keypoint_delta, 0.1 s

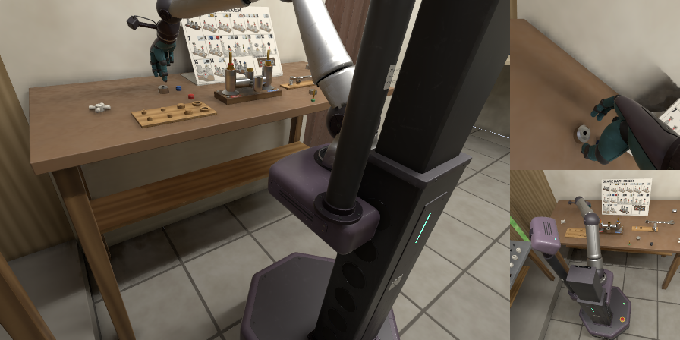R -310 253 986, 0 100 0, -55 0 83, 52, tips 15 14 124, 24 80 125, 7 81 125, -10 40 66, -22 39 60. Base. Camera 1151, 3 53 85, 100 -5 0

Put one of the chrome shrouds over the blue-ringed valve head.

R501517501497500503502500496t500499500i500500500m500500500r500500500l500500500 B500500500
